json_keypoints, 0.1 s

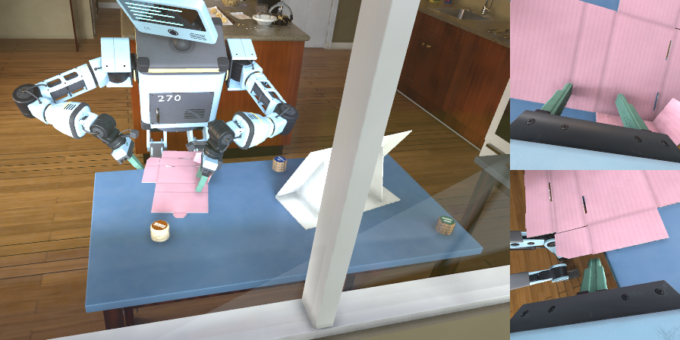R 360 -184 -9, 8 56 -82, 99 -15 -1, 0. L 516 18 16, -5 -34 -94, -99 16 0, 80. Base. Camera 1790 -167 882, -81 25 -53, 24 97 8
{"right": {"points": [349.9, -251.4, 89.5, 349.8, -182.3, -9.1, 369.6, -185.3, -9.2]}, "left": {"points": [522.7, 58.8, 129.0, 467.0, 25.9, 16.3, 565.5, 10.2, 16.4]}, "base": [0.0, 0.0, 0.000]}

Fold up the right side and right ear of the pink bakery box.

{"right": {"points": [350.6, -243.7, 82.6, 350.6, -174.7, -16.1, 370.4, -177.8, -16.2]}, "left": {"points": [522.3, 57.5, 122.8, 466.1, 24.4, 10.4, 564.8, 8.6, 10.1]}}
